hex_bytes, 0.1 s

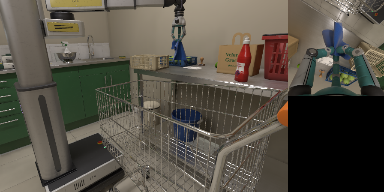R 238 -13 1175, 0 100 0, -65 0 76, 5, tips 0 -11 143, 9 4 142, -8 5 143. Camera 1112, -1 31 95, 100 3 0

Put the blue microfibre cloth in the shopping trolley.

8BA75E8037FD7FD81BD27800800800800800800800800800
